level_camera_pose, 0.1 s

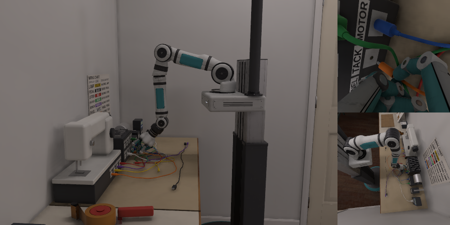R -199 525 1774, -64 77 9, 53 52 -67, 23, tips 0 24 114, 10 -2 133, -16 -18 81, -4 10 133, -27 -9 147. Base. Camera 561, 0 15 99, 100 0 0
R450631694436577509553552433023t500500500i500500500m500500500r500500500l500500500 B500500500

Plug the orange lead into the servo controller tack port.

R449630695438578509555551433020t500504493i494505494m504502512r505494495
